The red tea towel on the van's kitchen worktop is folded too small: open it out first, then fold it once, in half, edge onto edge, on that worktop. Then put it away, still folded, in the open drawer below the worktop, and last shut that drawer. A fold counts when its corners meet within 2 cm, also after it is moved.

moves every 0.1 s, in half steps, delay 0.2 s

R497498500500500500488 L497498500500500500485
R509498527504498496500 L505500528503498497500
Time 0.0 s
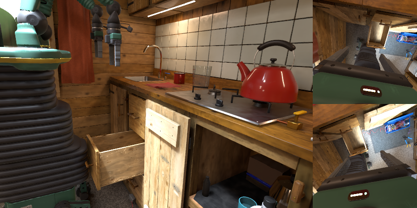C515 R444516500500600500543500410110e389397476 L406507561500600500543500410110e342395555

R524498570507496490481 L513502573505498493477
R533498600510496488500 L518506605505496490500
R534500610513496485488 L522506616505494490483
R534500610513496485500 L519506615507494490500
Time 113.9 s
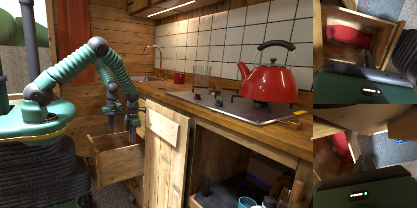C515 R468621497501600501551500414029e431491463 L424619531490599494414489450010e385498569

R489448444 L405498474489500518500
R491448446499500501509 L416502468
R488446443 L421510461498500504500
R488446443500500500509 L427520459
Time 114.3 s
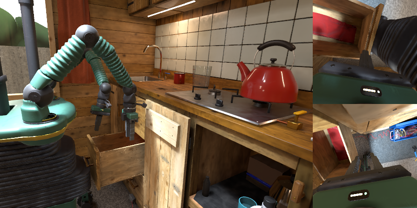C515 R466609485500600500551500414049e424482453 L404619526478597487417475451000e380497573

R489452450 L439528464
R492464464 L456534473e529512481
R495480480 L475546485e537528487
R499492493 L490554495
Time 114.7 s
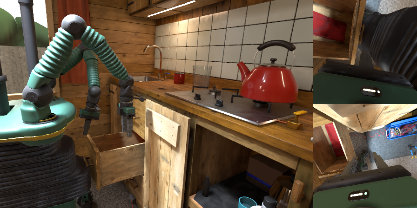C515 R464599475501600501551500414058e415476447 L391625518478597487417474451000e384496567

L500558500
R499498499500500500503 L503552503
L514534509502500496500
L529514517503500492500
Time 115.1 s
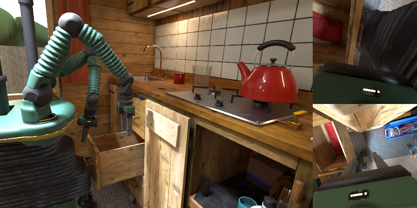C515 R464599474500600500551500414061e415475446 L390638518477596487417474451000e393504564

L541504524508500488500
R499498501 L550500530511500485500
L559500535512500481500e501480475
L564500537514500476500e501478463
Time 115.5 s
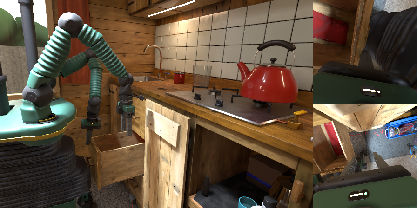C515 R463599474500600501551500414061e415475446 L398640522485598491415482450000e394503561

L568500541517500471500e506474445
L569498542518500470500
L569498542518500470500
L572498542518500467500
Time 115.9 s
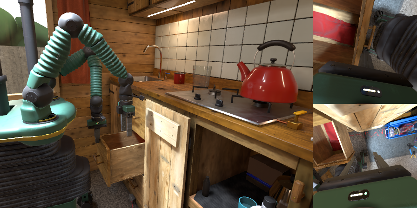C515 R464599474500600501551500414061e415475446 L412640531504600502414504450000e395499552

L572498542520500465500
L572496542520500465500
L572496542520500465500
L573498544520500465500
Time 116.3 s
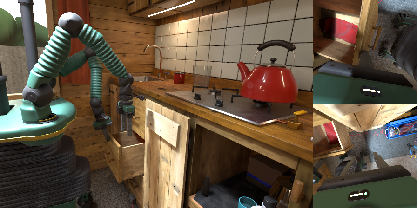C515 R464599474500600501551500414061e415475446 L427640540528595517418532452000e397503554

L575498543520500463500
L575496543520500463500
L566496539520500465500
L561496536520500468500
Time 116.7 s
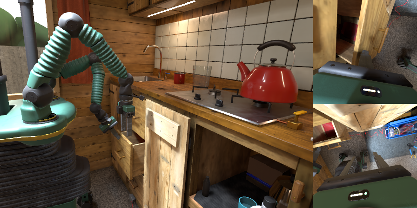C515 R464599474500600501551500414061e415475446 L443640549551581530431559459000e401513558

L550498530515500475500
L543498526512500481500
L536496521511500485500
L530496518508500488500
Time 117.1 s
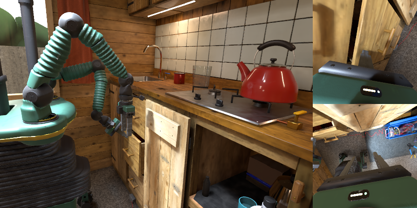C515 R464599474500600500551500414061e415475446 L455640556566565538444576467000e405523558

L525496515505500490500
L515500511503500494500
L507500505502500496500
hold
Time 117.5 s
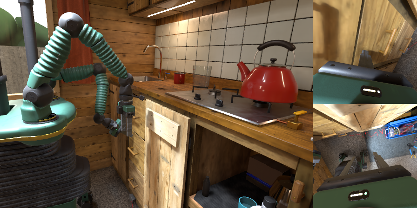C515 R464599474500600501551500414061e415475446 L461640559570558541450581470000e406527557

L497498500500500500500
hold
L493498498499500501510
L474492486497500506506
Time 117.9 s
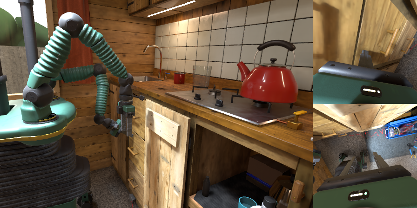C515 R464599474500600501551500414061e415475446 L461640559571558541450582471000e407527557

L453482473494500511529
L439470464489500518500
L435462462485500525540
L432452462482500533540
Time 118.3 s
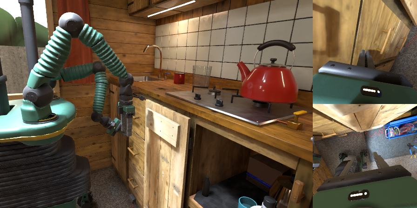C515 R464599474500600500551500414061e415475446 L453637554566565538444576467018e404520557

L434448463480500537527
L456462476485500525500
hold
hold
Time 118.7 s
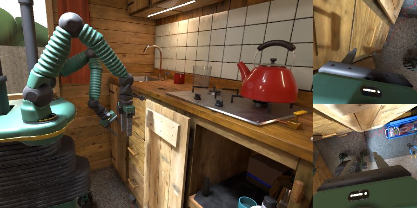C515 R464599474500600501551500414061e415475446 L440627547550581529430558459060e395500556

L500500500
hold
hold
hold
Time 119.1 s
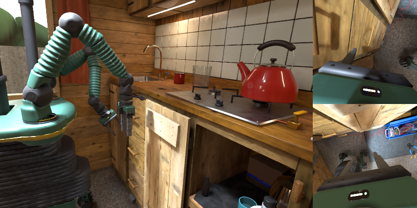C515 R464599474500600500551500414061e415475446 L440627547549582529429557458060e394500556

hold
hold
hold
hold
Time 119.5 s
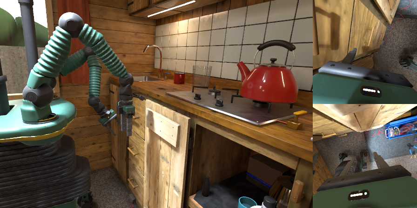C515 R464599474500600501551500414061e415475446 L440627547549582529429557458060e394500556

hold
hold
hold
